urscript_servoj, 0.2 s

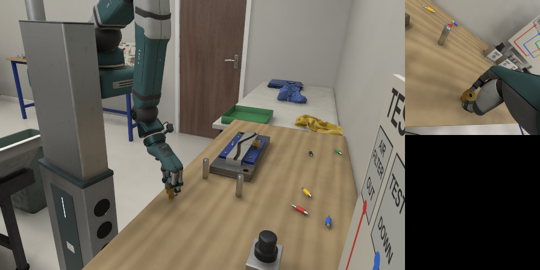R joints 104 58 136 -51 0, -14 -363 41, 0 0 -100, -24 -97 0, 14, tips 15 27 124, 15 67 125, 6 44 65. Torso joints 850. Base. Camera -550 -836 490, 77 53 -36, 58 -81 4
servoj([1.8136, 1.0075, 2.3817, -0.8930, -0.0030])
rq_move(218)
set_thumb([0.015, 0.027, 0.124])
set_index([0.015, 0.067, 0.125])
set_middle([0.006, 0.044, 0.065])
set_torso([0.850])
set_base([0.000, 0.000, 0.0000])

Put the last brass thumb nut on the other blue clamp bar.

servoj([1.7937, 0.8967, 2.4396, -0.8400, -0.0011])
rq_move(255)
set_thumb([0.016, 0.041, 0.120])
set_index([0.017, 0.053, 0.121])
set_middle([0.006, 0.045, 0.063])
